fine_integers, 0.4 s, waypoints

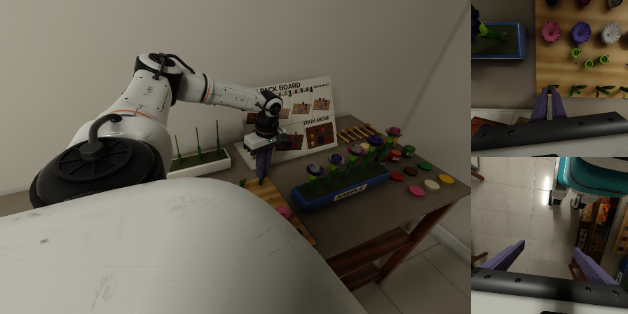R 331 -170 372, 0 0 -100, 0 100 0, 128. L 394 584 64, 0 0 -100, -98 -18 0, 10. Base. Head 69 39. Camera 101 80 603, 28 72 -63, 93 -36 0
33141,-16952,37248,2,31414,20,12800,39394,58395,6404,24172,-20059,74,1008,0,0,0,12013,6802

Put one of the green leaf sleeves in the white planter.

33142,-16949,37247,0,31413,19,12800,38459,59959,13245,23690,-20670,32,0,-1,0,0,12011,6803
